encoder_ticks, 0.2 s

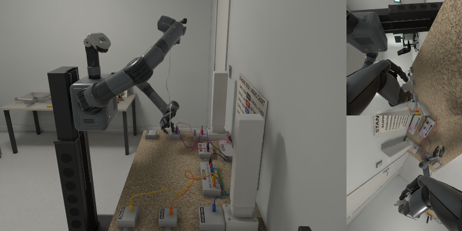R joints 113 47 -63 79 -45 48 -25, 473 197 727, 10 96 26, 13 25 -96, 3, tips 15 32 123, 24 58 125, 6 45 63, -14 43 56. L joints 37 85 -77 99 -12 67 -9, 429 195 138, 39 -76 -52, 80 56 -21, 16, tips 17 -24 124, 25 -68 125, 6 -44 75, -13 -41 66. Torso joints 652. Base. Camera 497 -1399 808, -3 94 -34, 100 3 0
3329,2581,1328,2949,1533,2597,1766,3,15,32,123,24,58,125,6,45,63,-14,43,56,2464,3017,1172,3175,1912,2814,1950,16,17,-24,124,25,-68,125,6,-44,75,-13,-41,66,652,0,0,2048

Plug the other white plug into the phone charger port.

3329,2581,1328,2949,1533,2597,1766,0,18,41,121,23,48,122,6,45,63,-13,42,56,2467,3011,1173,3175,1910,2810,1954,16,17,-24,124,26,-68,125,6,-44,74,-13,-41,66,652,0,0,2048
